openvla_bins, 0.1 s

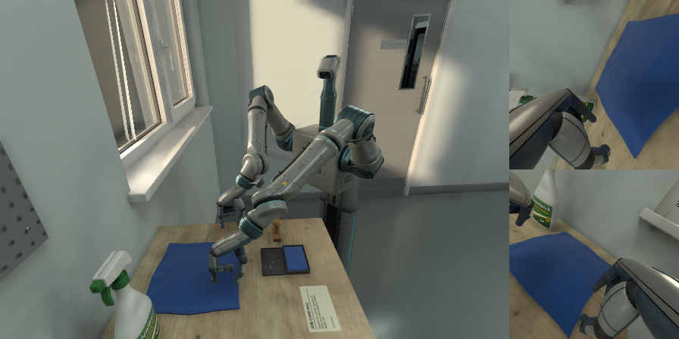R -82 184 838, 7 98 21, -97 11 -20, 22, tips 15 19 122, 15 76 123, 6 36 87, -8 31 78, -18 32 70. L -75 278 623, -3 100 -2, 100 3 -2, 22, tips 15 -19 122, 15 -76 123, 7 -36 87, -8 -31 78, -18 -32 70. Camera 1497, -5 -91 -42

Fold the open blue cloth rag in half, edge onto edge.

131 130 126 128 138 130 62 128 128 128 128 128 128 128 128 128 128 128 128 128 128 128 129 132 128 123 126 122 60 128 128 128 128 128 128 128 128 128 128 128 128 128 128 128
